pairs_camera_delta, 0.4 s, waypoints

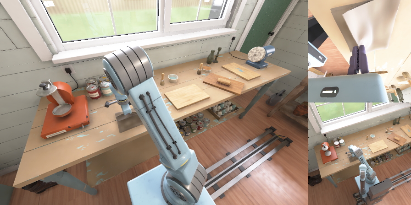R -174 59 720, 1 73 69, -43 -62 66, 2. Base. Camera 1526, 0 -71 -70

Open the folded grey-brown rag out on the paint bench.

position x=-34 y=-79 z=+19 rotation rx=-1.3 ry=+0.5 rz=-0.5 grip=-2 | base forward=+0 left=+0 turn_left=+0.0
